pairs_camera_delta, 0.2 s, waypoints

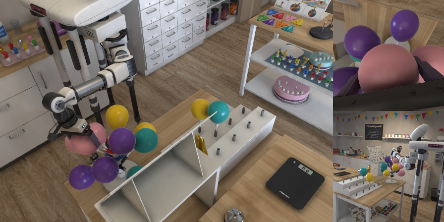R -322 126 1131, 30 69 66, -89 -4 45, 105. Base. Camera 2004, -5 -71 -70

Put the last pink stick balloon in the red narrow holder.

position x=+2 y=+1 z=+2 rotation rx=+0.1 ry=+0.3 rz=-0.2 grip=+5 | base forward=+0 left=+0 turn_left=+0.0
